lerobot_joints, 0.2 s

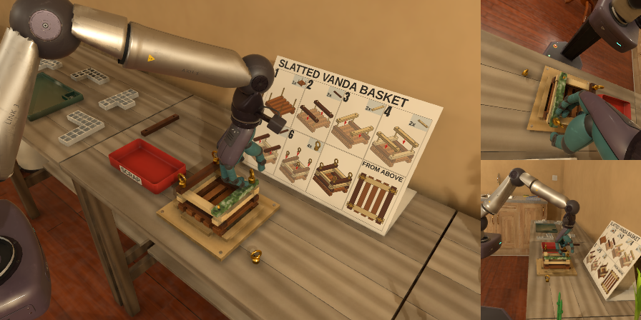R joints -8 42 -26 73 20 79 168, 596 -80 114, 46 -2 -89, -88 15 -46, 35, tips 15 21 124, 24 70 125, 6 73 125, -10 40 66, -21 39 59. Torso joints 580. Base. Camera 189 -617 672, 46 65 -61, 81 -58 -1
{"j1.pos": -7.7, "j2.pos": 41.9, "j3.pos": -26.4, "j4.pos": 73.2, "j5.pos": 19.5, "j6.pos": 78.9, "j7.pos": 168.1, "grip.pos": 37, "thumb_x.pos": 14.9, "thumb_y.pos": 21.3, "thumb_z.pos": 123.9, "index_x.pos": 23.8, "index_y.pos": 70.0, "index_z.pos": 124.7, "middle_x.pos": 6.0, "middle_y.pos": 73.0, "middle_z.pos": 125.1, "ring_x.pos": -9.9, "ring_y.pos": 39.9, "ring_z.pos": 65.7, "little_x.pos": -21.0, "little_y.pos": 39.5, "little_z.pos": 59.2, "t1.pos": 580.3, "forward.pos": 0.0, "left.pos": 0.0, "turn_left.pos": 0.0}

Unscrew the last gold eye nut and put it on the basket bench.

{"j1.pos": -7.6, "j2.pos": 42.0, "j3.pos": -26.4, "j4.pos": 73.2, "j5.pos": 19.6, "j6.pos": 78.9, "j7.pos": 168.2, "grip.pos": 39, "thumb_x.pos": 14.8, "thumb_y.pos": 21.3, "thumb_z.pos": 123.9, "index_x.pos": 23.7, "index_y.pos": 75.0, "index_z.pos": 126.1, "middle_x.pos": 6.0, "middle_y.pos": 73.1, "middle_z.pos": 125.1, "ring_x.pos": -10.0, "ring_y.pos": 40.5, "ring_z.pos": 64.8, "little_x.pos": -20.7, "little_y.pos": 39.5, "little_z.pos": 59.3, "t1.pos": 580.2, "forward.pos": -0.1, "left.pos": 0.0, "turn_left.pos": 0.0}
